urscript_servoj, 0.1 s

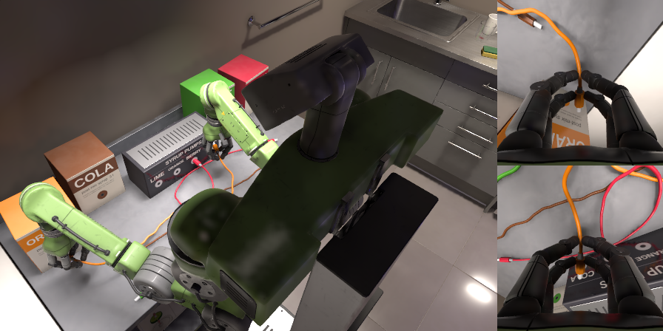R joints 0 -16 90 43 110 157 46, 499 -205 119, 1 -3 -100, 42 91 -2, 1, tips 18 -8 147, 18 10 147, -18 13 146, -18 -14 146. L joints 20 -14 89 42 113 155 30, 479 347 120, 2 2 -100, -45 89 1, 2, tips 19 8 147, 18 -10 147, -18 -14 145, -18 13 146. Torso joints 702. Base. Camera -165 403 1025, 44 -52 -73, -73 -68 4
servoj([0.0005, -0.2755, 1.5731, 0.7432, 1.9189, 2.7446, 0.7949]) # right
rq_move(252) # right
set_thumb([0.018, -0.008, 0.147]) # right
set_index([0.018, 0.010, 0.147]) # right
set_middle([-0.018, 0.013, 0.146]) # right
set_ring([-0.018, -0.014, 0.146]) # right
servoj([0.3526, -0.2511, 1.5547, 0.7378, 1.9668, 2.7139, 0.5177]) # left
rq_move(251) # left
set_thumb([0.019, 0.008, 0.147]) # left
set_index([0.018, -0.010, 0.147]) # left
set_middle([-0.018, -0.014, 0.145]) # left
set_ring([-0.018, 0.013, 0.146]) # left
set_torso([0.702])
set_base([0.000, 0.000, 0.0000])

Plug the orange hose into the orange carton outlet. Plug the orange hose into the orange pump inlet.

servoj([-0.0820, -0.3086, 1.5515, 0.7740, 1.9585, 2.7228, 0.7663]) # right
rq_move(255) # right
set_thumb([0.018, 0.022, 0.129]) # right
set_index([0.018, -0.030, 0.119]) # right
set_middle([-0.018, -0.025, 0.123]) # right
set_ring([-0.018, 0.023, 0.123]) # right
servoj([0.3661, -0.2621, 1.5334, 0.7400, 2.0212, 2.6511, 0.4017]) # left
rq_move(255) # left
set_thumb([0.019, -0.022, 0.128]) # left
set_index([0.018, 0.030, 0.120]) # left
set_middle([-0.018, 0.023, 0.123]) # left
set_ring([-0.018, -0.025, 0.122]) # left
